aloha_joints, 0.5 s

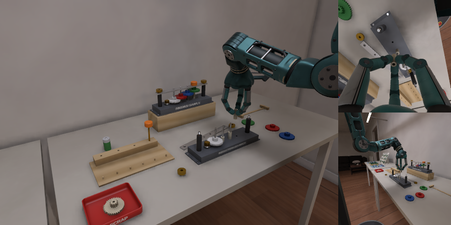R joints -14 0 106 -37 -90 -115, 407 13 936, 0 0 -100, -56 83 0, 7, tips 0 -13 152, 9 5 152, -11 6 152. Torso joints 836. Base. Camera -151 546 1257, 83 -39 -40, -44 -90 -3
[-0.246, -0.001, 1.845, -0.653, -1.568, -2.006, 0.05, 0.000, -0.013, 0.152, 0.009, 0.005, 0.152, -0.011, 0.006, 0.152, 0.836, 0.000, 0.000, 0.000]

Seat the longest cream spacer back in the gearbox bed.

[-0.200, -0.018, 1.745, -0.647, -1.448, -1.973, 0.00, 0.000, -0.005, 0.148, -0.001, -0.002, 0.146, -0.001, 0.000, 0.146, 0.836, 0.000, 0.000, 0.000]
